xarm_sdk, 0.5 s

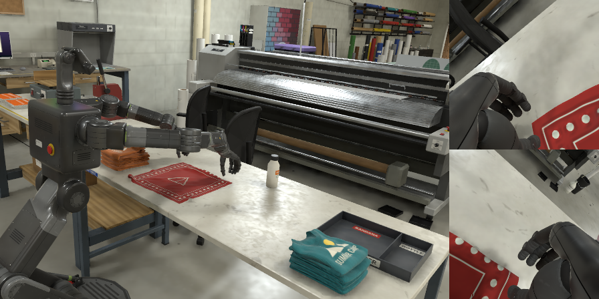R 658 -335 58, 0 0 -100, 100 0 0, 36, tips 15 21 124, 21 73 125, 4 73 125, -13 73 121, -28 75 109. L 675 0 57, 0 0 -100, -100 1 0, 34, tips 15 -22 124, 21 -72 125, 4 -72 125, -12 -72 122, -28 -74 109. Base. Camera -781 -1489 778, 73 60 -31, 65 -76 6
right.set_servo_cartesian([657.6, -335.5, 58.2, 179.8, -0.1, 89.7])
right.set_gripper_position(322)
right.move_thumb(14.9, 21.3, 124.1)
right.move_index(20.6, 72.8, 125.1)
right.move_middle(3.8, 72.6, 125.2)
right.move_ring(-12.5, 72.8, 121.4)
right.move_little(-27.7, 74.9, 109.4)
left.set_servo_cartesian([674.7, 0.3, 56.7, 179.9, 0.1, -90.6])
left.set_gripper_position(304)
left.move_thumb(14.9, -22.4, 124.3)
left.move_index(20.9, -71.6, 125.3)
left.move_middle(3.8, -71.7, 124.9)
left.move_ring(-12.4, -72.2, 122.0)
left.move_little(-27.6, -73.6, 108.7)
base.move(0.0, 0.0, 0.0)

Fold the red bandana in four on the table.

right.set_servo_cartesian([656.5, -336.5, 34.0, 179.9, -0.2, 89.2])
right.set_gripper_position(323)
right.move_thumb(15.0, 21.1, 124.1)
right.move_index(20.5, 72.8, 125.1)
right.move_middle(3.8, 72.6, 125.1)
right.move_little(-27.6, 75.1, 109.4)
left.set_servo_cartesian([676.7, 0.3, 34.2, 179.9, 0.1, -90.7])
left.set_gripper_position(305)
left.move_thumb(15.0, -22.1, 124.3)
left.move_middle(3.8, -71.8, 124.9)
left.move_ring(-12.4, -72.3, 122.0)
left.move_little(-27.5, -73.8, 108.7)
base.move(0.1, 0.0, 0.0)
